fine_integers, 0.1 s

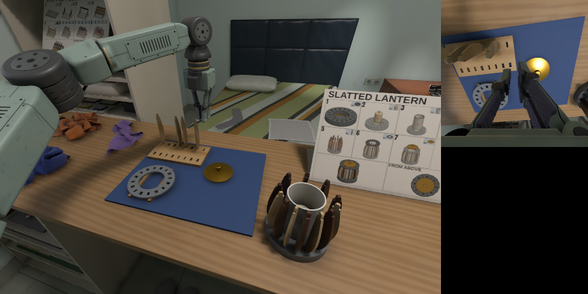R 834 -139 971, -1 0 -100, -24 -97 0, 12. Base. Camera 232 -313 1265, 81 16 -57, 17 -98 -2
83386,-13920,97066,31154,-3717,-103,1199,0,0,0

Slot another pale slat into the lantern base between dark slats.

86153,-10741,96550,31368,-1860,68,1201,-19,2,0
